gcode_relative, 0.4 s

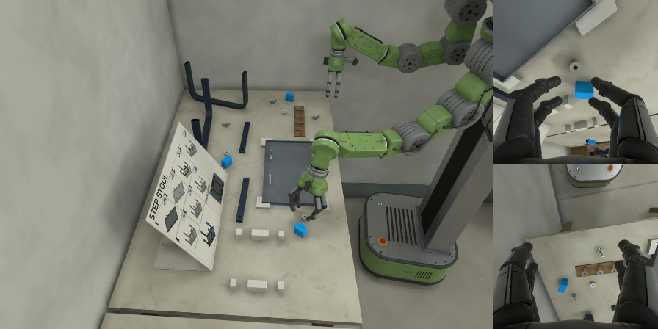R 509 -155 987, 0 0 -100, 0 100 0, 126, tips 18 -74 147, 18 74 147, -18 74 147, -18 -74 147. L 567 513 915, 16 30 -94, -88 47 0, 44, tips 18 30 146, 18 -30 146, -18 -30 146, -18 30 146. Base. Camera 569 1254 1874, 17 -68 -71, -98 -21 -4

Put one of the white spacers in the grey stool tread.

T2 G91 G1 X-0.5 Y-1.3 Z-27.7 A0.4 B0.1 C2.3 S44.2
